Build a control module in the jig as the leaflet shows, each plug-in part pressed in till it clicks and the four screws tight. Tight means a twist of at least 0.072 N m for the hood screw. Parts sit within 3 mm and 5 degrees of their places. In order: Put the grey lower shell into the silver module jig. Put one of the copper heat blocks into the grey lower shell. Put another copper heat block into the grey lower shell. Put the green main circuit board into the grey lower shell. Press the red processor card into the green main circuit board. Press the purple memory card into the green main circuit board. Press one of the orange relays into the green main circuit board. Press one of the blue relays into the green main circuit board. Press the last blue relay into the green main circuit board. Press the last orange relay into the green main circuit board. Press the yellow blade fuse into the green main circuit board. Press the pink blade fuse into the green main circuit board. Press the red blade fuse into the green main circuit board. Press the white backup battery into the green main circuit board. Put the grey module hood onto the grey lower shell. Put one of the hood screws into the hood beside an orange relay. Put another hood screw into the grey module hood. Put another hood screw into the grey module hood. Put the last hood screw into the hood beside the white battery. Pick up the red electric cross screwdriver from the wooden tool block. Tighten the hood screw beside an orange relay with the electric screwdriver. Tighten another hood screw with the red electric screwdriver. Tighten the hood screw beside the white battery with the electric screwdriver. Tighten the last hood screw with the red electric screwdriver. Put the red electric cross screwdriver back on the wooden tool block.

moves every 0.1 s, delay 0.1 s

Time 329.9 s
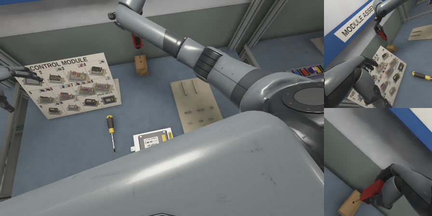C567 R466622405502600504473497596036t517520624i526572625m506573624r486566620e539585321 L387604307498600501467500406096t517516620i529391621m506390623r482390619e382525201 E480566

R498501500500509499500i500482495m499486495
R498502499500508499500i500482495m499486495
R499505499501505499500i500482495m499486495
R500506499501502500500i500482495m499486495
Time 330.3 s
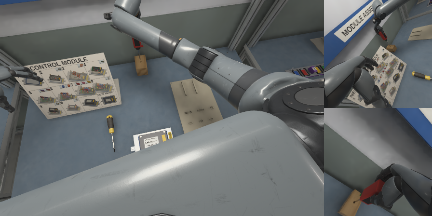C567 R465624405504600503484497599036t517520624i526572625m506573624r486566620e535585320 L387604307498600501467500406096t517516620i529391621m506390623r482390619e382525201 E480566

R501503499500501500500i500482495m499486495
Ri500482495m499486495
Ri500482495m499486495
Ri500482495m499486495
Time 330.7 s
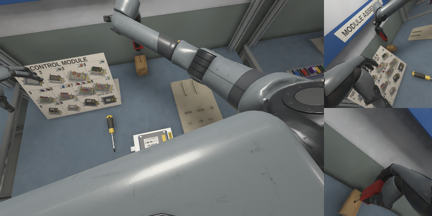C567 R465626405504600504487497599036t517520624i526572625m506573624r486566620e535586320 L387604307498600501467500406096t517516620i529391621m506390623r482390619e382525201 E480566

R500499499i500482495m499486495
R500503499i500482495m499486495
R500509499i500482495m499486495
R500515499i500482495m499486495
R501518499i500482495m499486495
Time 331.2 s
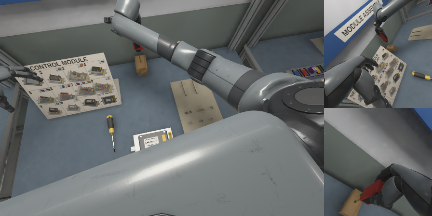C567 R465628405504600504487497599036t517520624i526572625m506573624r486566620e534586319 L387604307498600501467500406096t517516620i529391621m506390623r482390619e382525201 E480566

R500518500i500482495m499486495
R500517500i500482495m499486495
R499517499i500482495m499486495
R500517499i500482495m499486495
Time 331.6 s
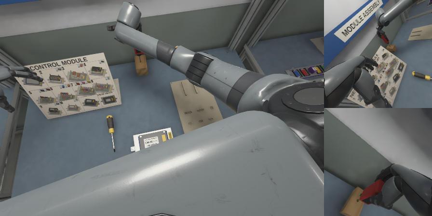C567 R465635405504600504487497599036t517520624i526572625m506573624r486566620e533588318 L387604307498600501467500406096t517516620i529391621m506390623r482390619e382525201 E480566

R500515499i500482495m499486495
R500510499i500482495m499486495
R500504499i500482495m499486495
Ri500482495m499486495
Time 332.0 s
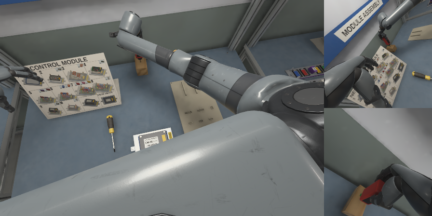C567 R465643405504600504487497599036t517520624i526572625m506573624r486566620e531588316 L387604307498600501467500406096t517516620i529391621m506390623r482390619e382525201 E480566

Ri500482495m499486495
Ri500482495m499486495
R500499500t501523495i500489498m499491498r500497499
R501499500t500504500i500498500m500498500r500499500
Rt500499500i500501500m500501500r500501500
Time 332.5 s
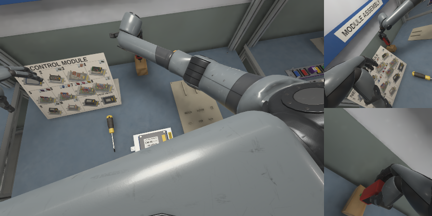C567 R465643405504600504487497599037t517519624i526572625m506573624r486566620e531589316 L387604307498600501467500406096t517516620i529391621m506390623r482390619e382525201 E480566

Rt500499500i500502500m500502500r500502500
Rt500499500i500502500m500502500r500503500
Rt500499500i500502500m500502500r500503500
Rt500493499i501506500m500507500r499508501
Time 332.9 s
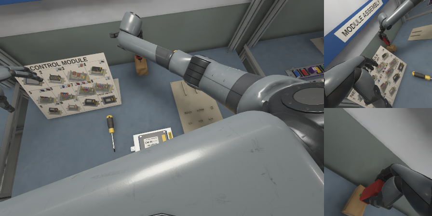C567 R465643405504600504487497599042t517517624i526574625m506576625r486568620e531589317 L387603307498600501467500406096t517516620i529391621m506390623r482390619e382525201 E480566

Rt500490500i501511500m500513500r498518501
Rt500490500i501512500m500512500
Rt500494500i501507500m500506500r499512500
Rt500498500m500501500r500504500
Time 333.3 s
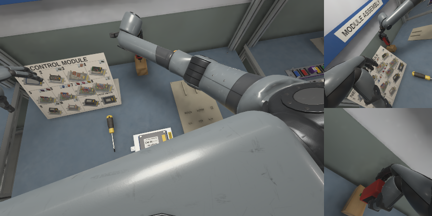C567 R465643405504600504487497599061t517508624i527584625m506587625r484583621e531589317 L387603307498600501467500406096t517516620i529391621m506390623r482390619e382525201 E480566

Rm500499500
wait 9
R500500501
hold
hold
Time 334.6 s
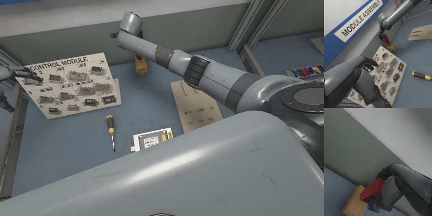C567 R465643405504600504487497599064t517506624i527586625m506587625r484587621e531589317 L387603307498600501467500406096t517516620i529391621m506390623r482390619e382525201 E480566

hold
R500488499
R500475499
R501464499e509494507
R501460497e510493508
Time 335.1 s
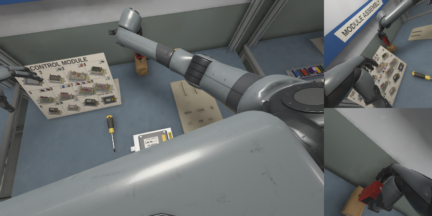C567 R465638405504600504487497599064t517506624i527586625m506587625r484587621e533588317 L387604307498600501467500406096t517516620i529391621m506390623r482390619e382525201 E480566

R504463486
R507471473
R510481459
R512489451
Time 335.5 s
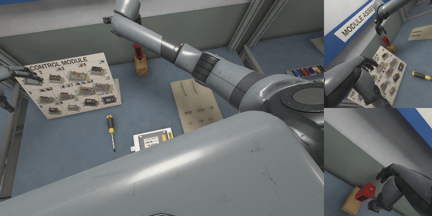C567 R467622399504600504487496599064t517506624i527586625m506587625r484587621e539589318 L387604307498600501467500406096t517516620i529391621m506390623r482390619e382525201 E480566

R512494450
R509496456
R506498469e512509491
R503499482
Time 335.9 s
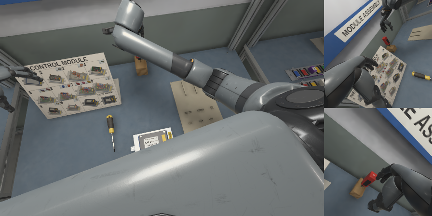C567 R471619379503600505487496599064t517506624i527586625m506587625r484587621e549599311 L387603307498600501467500406096t517516620i529391621m506390623r482390619e382525201 E480566

R501500492
R500500497
hold
hold
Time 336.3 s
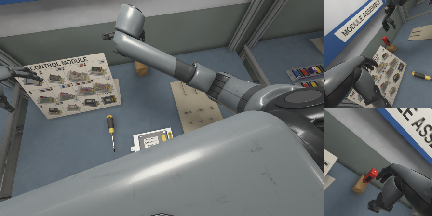C567 R472618373504600504487496599064t517506624i527586625m506587625r484587621e551600310 L387603307498600501467500406096t517516620i529391621m506390623r482390619e382525201 E480566

R500500500
hold
hold
hold
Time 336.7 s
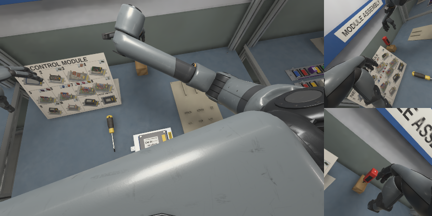C567 R472618373504600504487497599064t517506624i527586625m506587625r484587621e551600310 L387603307498600501467500406096t517516620i529391621m506390623r482390619e382525201 E480566

hold
hold
hold
hold
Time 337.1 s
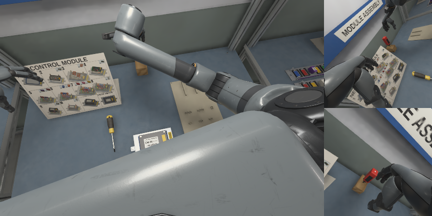C567 R472618373504600504487497599064t517506624i527586625m506587625r484587621e551600310 L387603307498600501467500406096t517516620i529391621m506390623r482390619e382525201 E480566

hold
hold
hold
hold
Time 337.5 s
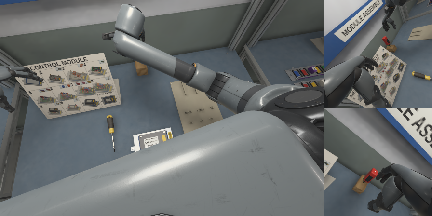C567 R472618373504600504487497599064t517506624i527586625m506587625r484587621e551600310 L387603307498600501467500406096t517516620i529391621m506390623r482390619e382525201 E480566

done
